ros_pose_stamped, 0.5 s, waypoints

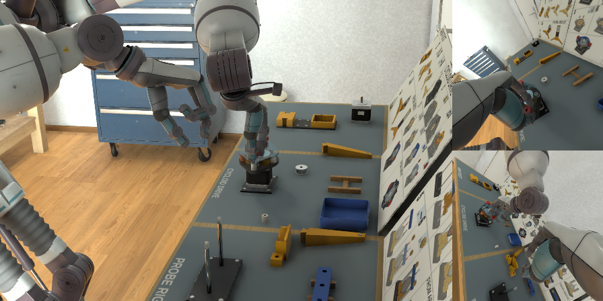R 619 -334 254, 32 -7 -95, 73 65 20, 10, tips 21 36 153, 24 79 155, 9 55 93. L 683 -67 116, 0 0 -100, -3 -100 0, 15, tips 21 -39 153, 33 -73 154, 9 -76 154. Base. Camera 950 -1467 691, -21 90 -37, 98 22 -4
right_pose: {position: {x: 0.6186, y: -0.3338, z: 0.2537}, orientation: {x: 0.414, y: 0.895, z: 0.035, w: 0.161}}
right_gripper: {position: 0.0105}
right_thumb: {thumb_x: 0.0213, thumb_y: 0.0362, thumb_z: 0.1532}
right_index: {index_x: 0.0236, index_y: 0.0794, index_z: 0.1547}
right_middle: {middle_x: 0.0086, middle_y: 0.0546, middle_z: 0.0933}
left_pose: {position: {x: 0.6827, y: -0.0665, z: 0.1157}, orientation: {x: -1.000, y: 0.014, z: 0.000, w: 0.002}}
left_gripper: {position: 0.0146}
left_thumb: {thumb_x: 0.0210, thumb_y: -0.0395, thumb_z: 0.1529}
left_index: {index_x: 0.0333, index_y: -0.0730, index_z: 0.1537}
left_middle: {middle_x: 0.0086, middle_y: -0.0758, middle_z: 0.1541}
base: {forward: 0.0000, left: 0.0000, turn_left: 0.000}

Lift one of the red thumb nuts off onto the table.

right_pose: {position: {x: 0.6182, y: -0.3331, z: 0.2542}, orientation: {x: 0.414, y: 0.895, z: 0.035, w: 0.161}}
right_thumb: {thumb_x: 0.0215, thumb_y: 0.0362, thumb_z: 0.1535}
right_index: {index_x: 0.0236, index_y: 0.0798, index_z: 0.1548}
right_middle: {middle_x: 0.0086, middle_y: 0.0546, middle_z: 0.0930}
left_pose: {position: {x: 0.6832, y: -0.0655, z: 0.1232}, orientation: {x: -1.000, y: 0.018, z: 0.001, w: 0.000}}
left_gripper: {position: 0.0000}
left_thumb: {thumb_x: 0.0226, thumb_y: -0.0644, thumb_z: 0.1440}
left_index: {index_x: 0.0309, index_y: -0.0604, index_z: 0.1490}
left_middle: {middle_x: 0.0084, middle_y: -0.0658, middle_z: 0.1500}
